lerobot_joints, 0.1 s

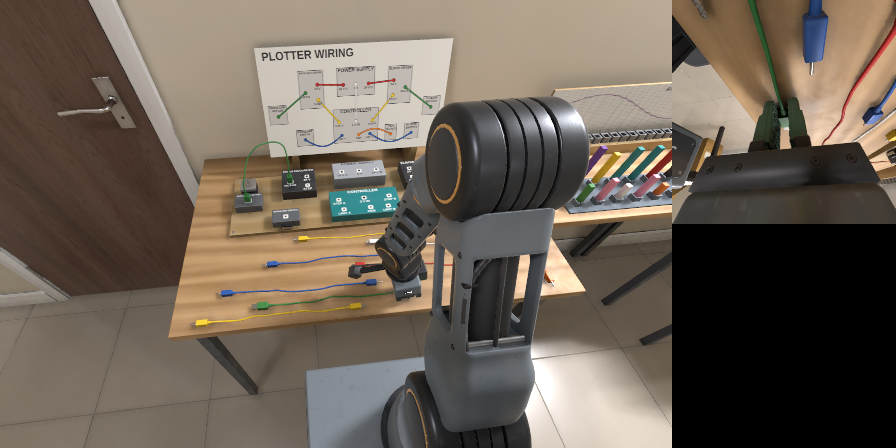R joints 0 22 141 -36 20 125, 342 -37 16, 0 -21 -98, 100 1 0, 14. Torso joints 471. Base. Head -7 52. Camera 15 158 693, 62 -7 -78, -11 -99 0
{"j1.pos": -0.4, "j2.pos": 22.0, "j3.pos": 141.3, "j4.pos": -36.5, "j5.pos": 20.4, "j6.pos": 124.7, "grip.pos": 15, "t1.pos": 471.1, "forward.pos": 0.0, "left.pos": 0.0, "turn_left.pos": 0.0, "pan.pos": -6.5, "tilt.pos": 51.5}

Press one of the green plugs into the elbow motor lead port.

{"j1.pos": 0.7, "j2.pos": 20.2, "j3.pos": 141.3, "j4.pos": -34.0, "j5.pos": 21.8, "j6.pos": 121.4, "grip.pos": 0, "t1.pos": 471.1, "forward.pos": 0.0, "left.pos": 0.0, "turn_left.pos": 0.0, "pan.pos": -6.5, "tilt.pos": 51.5}
